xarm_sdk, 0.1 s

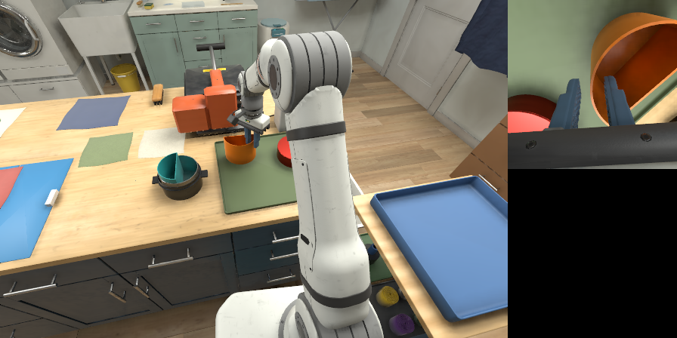R 636 86 94, 0 0 -100, 67 75 0, 24. Camera 3 142 645, 67 -7 -74, -10 -100 0
arm.set_servo_cartesian([635.9, 85.8, 93.5, -179.9, 0.1, 138.2])
arm.set_gripper_position(184)

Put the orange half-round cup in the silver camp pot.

arm.set_servo_cartesian([635.5, 85.8, 94.2, -179.9, 0.1, 138.2])
arm.set_gripper_position(0)
